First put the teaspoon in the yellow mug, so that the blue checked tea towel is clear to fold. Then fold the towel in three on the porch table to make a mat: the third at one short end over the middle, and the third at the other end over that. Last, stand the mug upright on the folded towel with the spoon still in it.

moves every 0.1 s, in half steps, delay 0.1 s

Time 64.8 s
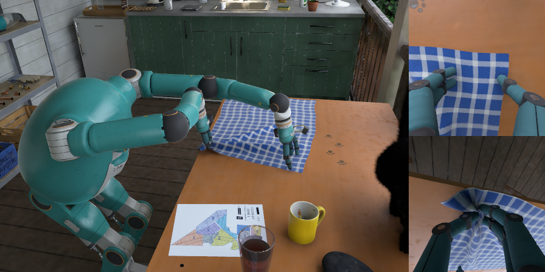C531 R495688558522597514492487599000t500496642i512511646m488510646e470622478 L573690532525597494463504407074t500546645i512455646m488454646e497634579

L501512503502500501500t500496500i500503500m500504501
L501512503503500499500t500486499i500510500m500511500
L503512504503500499500t500474496i500519498m500520498
L503512506t500464491i500526495m500529495
L502512505t500471492i500524495m500527495
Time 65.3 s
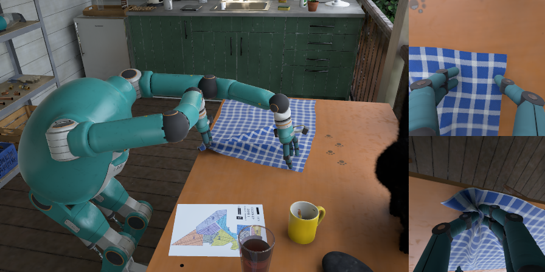C531 R495688558522597514492487599000t500496642i512511646m488510646e470622478 L574691533526596496463506407046t500529643i512468646m488464645e497634578

L499510502502500501500t500484495
Lt500501501i500502500m500506500
L500504500t500513506i500492503m500494503
L502504501t500524508i500482505m500484505
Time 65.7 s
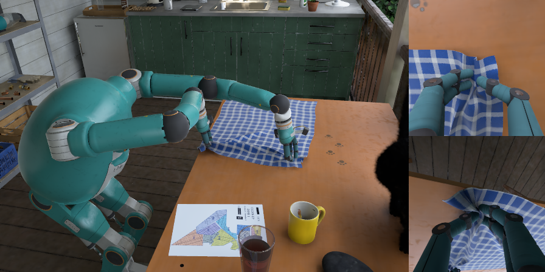C531 R495688558522597514492487599000t500496642i512511646m488510646e470622478 L574691534526597497463507407009t500510638i512485642m488484641e497634578

L503504504t500516506i500489504m500488505
L502506505502500501500t500514504i500492502m500485505
L503510504i500500501m500491504
L501512503503500499500t500509502m500492503
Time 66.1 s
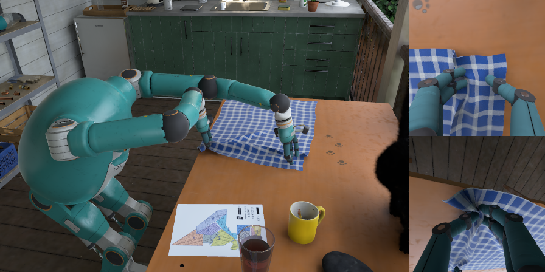C531 R495688559522597514492487599000t500496642i512511646m488510646e470622478 L574690534525597497463507408036t500525644i512472647m488474646e497633578

L501512503503500499500t500503502i500503500m500498502
L502514505t500493499i500506498m500506499
L503514506504500502500t500482495i500513496m500514496
Lt500471488i500521493m500523492
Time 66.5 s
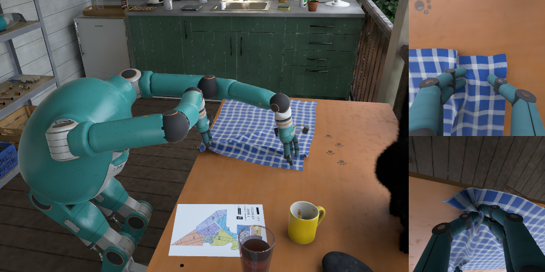C531 R495688558522597514492487599000t500496642i512511646m488510646e470622478 L574690534526597498463508408034t500526645i512476646m488473647e497633577

L503512504504500500500t500472487i500521492m500525491
R500500500 L500508500t500481492i500517495m500520494
L500504500503500499500t500493499i500508499m500511498
L501504503t500498501i500502501m500508499
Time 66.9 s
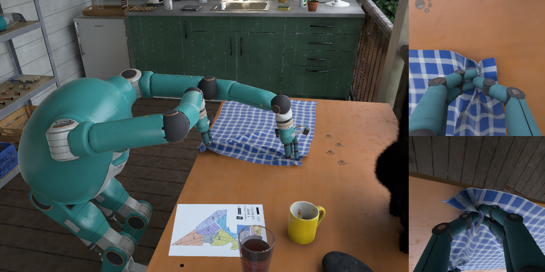C531 R495688558522597514492487599000t500496642i512511646m488510646e470622478 L574691535526597500462510408000t500502636i512495640m488490642e497634576

L503506504504500502500t500498501i500502501m500508499
Lt500499502i500500501m500506499
L503508504504500500500t500497500i500502500m500508498
Lt500493498i500505498m500511496
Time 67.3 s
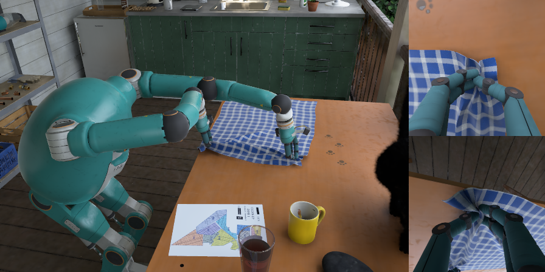C531 R495688558522597514492487599000t500496642i512511646m488510646e470622478 L574691535525597502462512408000t500503639i512495642m488490644e496633573

L503510506t500491496i500507497m500513495
L502510508502498501500t500485492i500512495m500518492
L502510508t500484491i500512494m500520491
L502510508
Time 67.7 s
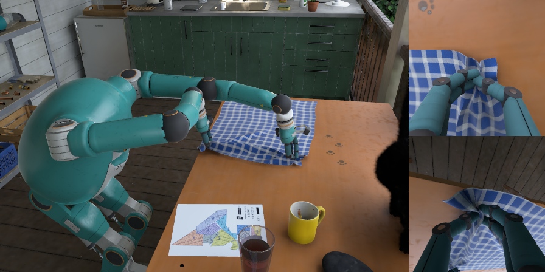C531 R495688558522597514492487599000t500496642i512511646m488510646e470622478 L575691536525597503463513408000t500502640i512497642m488491645e496633573

Lt500483490i500512494m500521490
L502510508
L502508508
L504510509
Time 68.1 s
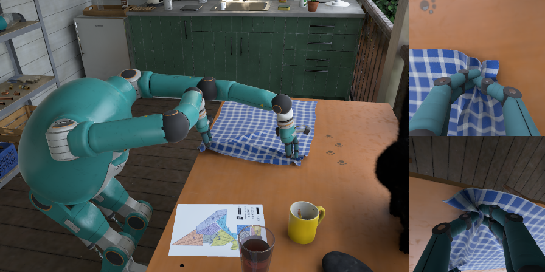C531 R495688558522597514492487599000t500496642i512511646m488510646e470622478 L575691536525597504463513408000t500502640i512498642m488491645e496633573

hold
Lt500482489
hold
hold
R501496494 L503500499499500497500i500512494
